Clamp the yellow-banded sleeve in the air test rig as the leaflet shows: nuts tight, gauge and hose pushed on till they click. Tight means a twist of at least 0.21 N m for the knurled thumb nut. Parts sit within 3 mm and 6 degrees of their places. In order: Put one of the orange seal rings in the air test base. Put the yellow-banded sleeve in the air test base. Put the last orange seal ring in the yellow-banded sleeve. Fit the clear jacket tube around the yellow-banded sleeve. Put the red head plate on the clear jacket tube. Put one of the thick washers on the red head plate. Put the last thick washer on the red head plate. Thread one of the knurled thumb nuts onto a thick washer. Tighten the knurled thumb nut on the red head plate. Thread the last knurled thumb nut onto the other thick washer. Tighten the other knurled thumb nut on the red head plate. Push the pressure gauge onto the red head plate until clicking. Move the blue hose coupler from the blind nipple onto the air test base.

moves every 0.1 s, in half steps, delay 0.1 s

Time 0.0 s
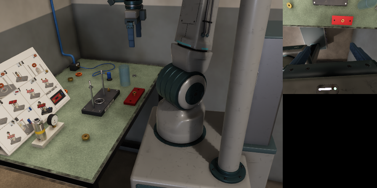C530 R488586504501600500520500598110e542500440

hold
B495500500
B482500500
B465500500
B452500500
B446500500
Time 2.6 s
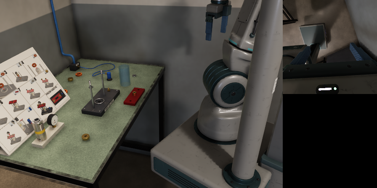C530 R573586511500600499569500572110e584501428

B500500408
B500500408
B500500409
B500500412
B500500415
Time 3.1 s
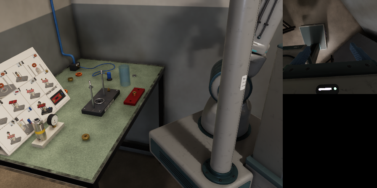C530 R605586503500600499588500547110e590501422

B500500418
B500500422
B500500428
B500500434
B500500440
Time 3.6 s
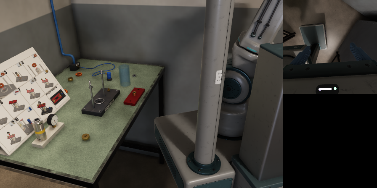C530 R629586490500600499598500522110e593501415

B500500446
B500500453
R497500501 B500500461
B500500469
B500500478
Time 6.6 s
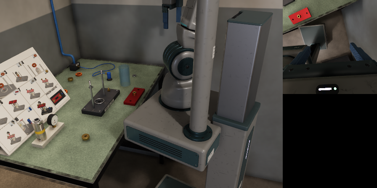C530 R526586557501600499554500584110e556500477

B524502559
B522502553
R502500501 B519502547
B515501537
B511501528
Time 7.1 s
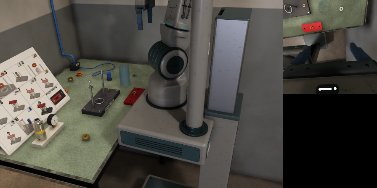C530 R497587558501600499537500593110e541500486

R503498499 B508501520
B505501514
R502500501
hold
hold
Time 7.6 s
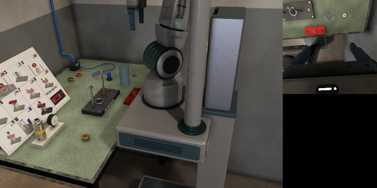C530 R490586557501600500532500595110e536500487

hold
hold
hold
R492506503500502500500 B500500500
R479516509500504500500
R458530520500508500500
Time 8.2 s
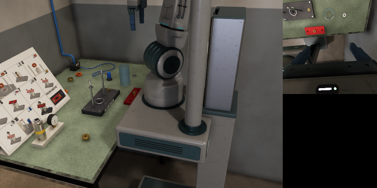C530 R490587557501600500533500595110e536500488

R440544528500514500500
R420558535500518500500e497538606
R407568541500520500460e489550620
R401574545499522502460e466554620
R398574546501522503460
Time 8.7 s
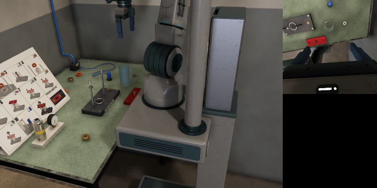C530 R474599564501600499544500590105e533507509

R397572543502522501482
R401572545502522501500
R400574547502522501500
R400574547501522503500
R400574547501522503500e425582571
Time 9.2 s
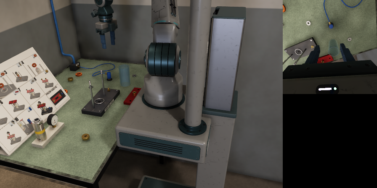C530 R448618576501600499560500580056e516523533

R400572547502522501500e426594568
R400572547502522501500e427606564
R398572546501522503500
R399574548501522503500
R402572547502522501500
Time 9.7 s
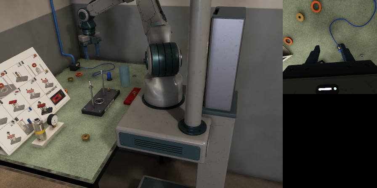C530 R423636587501600499574500567056e496546549

R407568545502522501500
R419560541502518501500
R442556533501514503500
R461550521501510503500
R484538513
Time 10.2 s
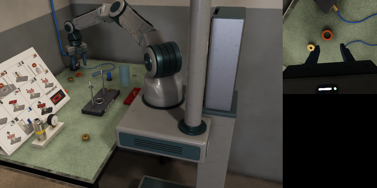C530 R401653596501600499584500554056e472571550

R493526506
hold
R502504501
R502500501
hold
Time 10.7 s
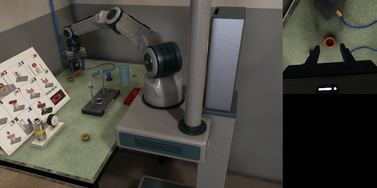C530 R399660597500600500585500552056e469577550

hold
R497506503
R496512505
R495522507
R495526507
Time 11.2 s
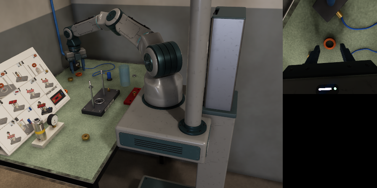C530 R398661598500600499585500552056e469578550

R499526504
R499518502502500501500
hold
hold
hold
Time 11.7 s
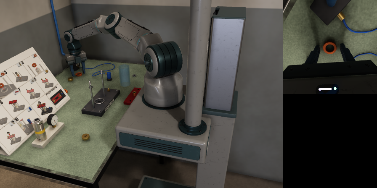C530 R398666599500600500585500552056e467582549

R500500500500500500475
hold
hold
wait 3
R500488500
R501472498
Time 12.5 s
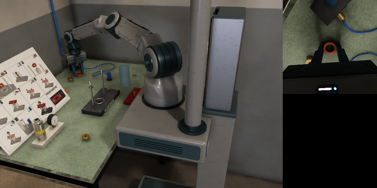C530 R398666599500600500585500552036e467582549

R505450493
R508434484
R518428466
R526430444498502499500
R539438418
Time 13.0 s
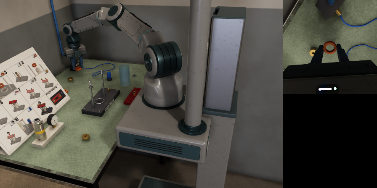C530 R400654596500600501585500552036e472571550

R548446401498504499500e574402493
R554450390e574406486
R555452388498502499500
R553452388498502499500
R554452386498504499500
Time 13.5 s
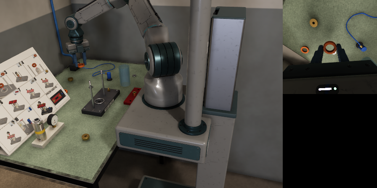C530 R411640572500600501587500550036e489546547

R556452386498504499500
R556452386498504499500
R555452388
R555452388498504499500
R555458388
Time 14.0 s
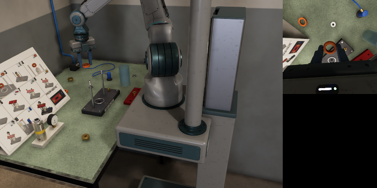C530 R425628544500600501588500547036e502525534

R552468389496504499500
R549496399
R540528415498502499500
R528566440
R515590463497502501500
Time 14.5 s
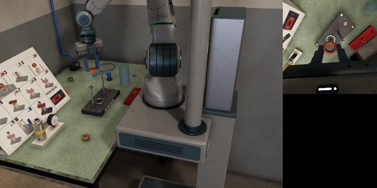C530 R439624519500600501589499545036e508511519

R507602481
R503600493
R501586496
R501570498e459546540
R500546500e480540539
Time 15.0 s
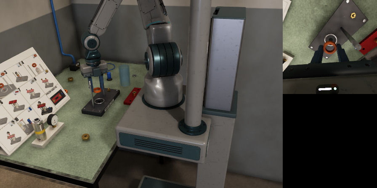C530 R441650514500600500590500544036e492522529

R500528500500500500500e492532531
R500512500
hold
hold
R504510501e499510508
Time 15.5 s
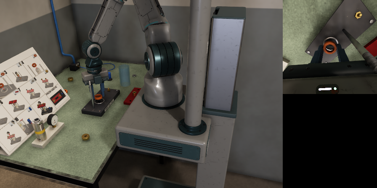C530 R441655514500600500590500544036e491526533

R504518501e498520516
R504522501e498524521
R502518501e498524521
R503516499e501522520
R500514500e502520518
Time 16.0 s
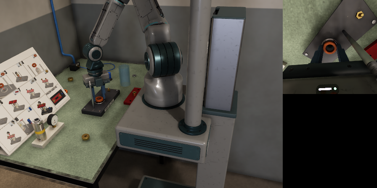C530 R441659514500600500590500545036e491530537

R500508500e503514510
hold
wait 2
R500500500
hold
hold
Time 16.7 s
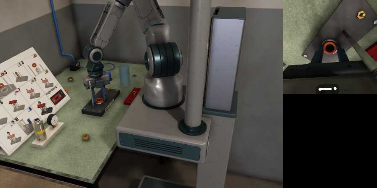C530 R441660514500600500590500544036e492533539

hold
R500500500500500500515
R500500500500500500514
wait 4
R500490500
R501476498
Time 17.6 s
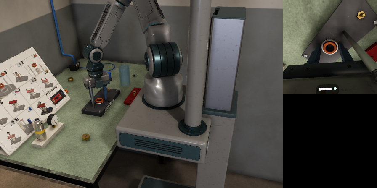C530 R441660514500600500590500544050e492533539

R502450501
R500426500
R499400502
R496384499
R490380487
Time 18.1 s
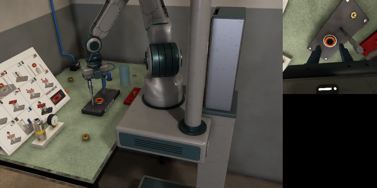C530 R441646514500600500590500544050e501524533

R477388472500500500500
R459412447
R441440427500500500508
R430476410
R425500402
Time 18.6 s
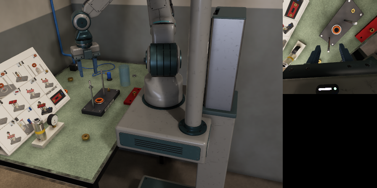C530 R434621505500600500590500544058e506513521

R424514399e392516485
R422518398
R423520401498500499500
R423518401
R426518400
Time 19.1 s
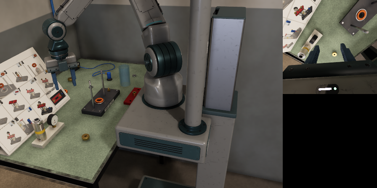C530 R415624479500600500590500544058e480517516

R427518402
R432518411
R440518423e423546472
R456524442e437552490
R472532463e452546496
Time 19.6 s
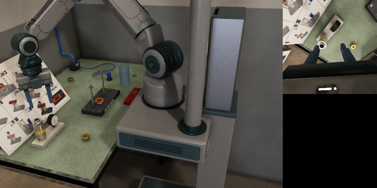C530 R398628456501600500590499544058e456526507

R486530481e470532501
R496522494e483522506
R500512500e493512506
Re499506504
hold
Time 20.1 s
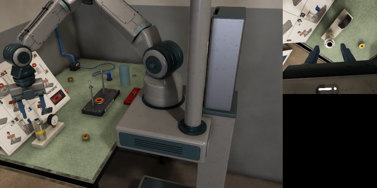C530 R394635451500600500590500544058e448534507

hold
hold
R500512500
R500526500
R501544498e479532509
R501550498e476546518
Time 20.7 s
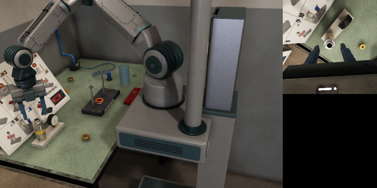C530 R394637451500600500590500544058e448536507

R500544500
R500530500
R500514500
hold
R500500500
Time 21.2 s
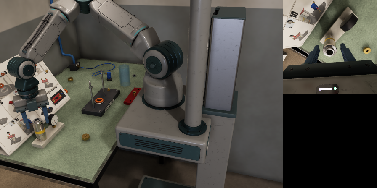C530 R394646451500600500590500544058e443543510

R500500500500500500472
hold
R500500500
hold
hold
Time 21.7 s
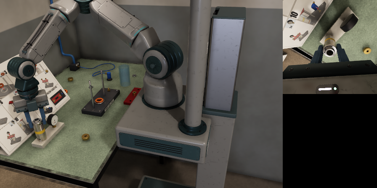C530 R394646451500600500590500544036e443543509

hold
R500488500
R502476501
R501458503
R504444506
R511432515
R524428531
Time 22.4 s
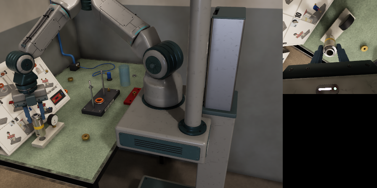C530 R394639451500600500590500544036e446539510

R543430556
R556434576
R566440588
R569442592e610460548
R569442592e616466544
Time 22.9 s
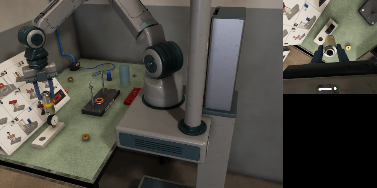C530 R407621468500600500590500544036e472525521

R568442594e619472536
R570442594e621476531
R571442593e623484527
R571442593e622492522
R569446592e617502518
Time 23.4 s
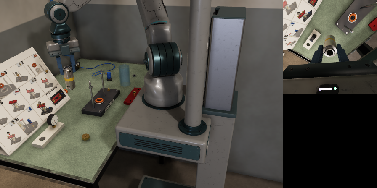C530 R422608489500600500590500544036e496520528

R567460591502500501500e609512519
R563482585e593520520
R552522570e565524521
R538558551e534528524
R522586530e505528526
